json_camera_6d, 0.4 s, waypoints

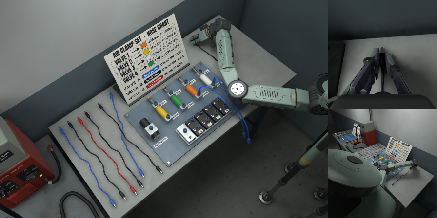R 174 -401 1780, -50 9 86, 75 -46 48, 14. Base. Camera 2236, -5 -49 -87
{"arm": {"position": [0.174, -0.401, 1.780], "rotation": [-0.440, -0.882, -0.168, 0.745, -0.463, 0.480], "gripper": 0.014}, "base": [0.000, 0.000, 0.000]}

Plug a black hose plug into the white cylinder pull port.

{"arm": {"position": [0.174, -0.401, 1.782], "rotation": [-0.440, -0.882, -0.169, 0.745, -0.464, 0.480], "gripper": 0.000}, "base": [0.000, 0.000, 0.000]}
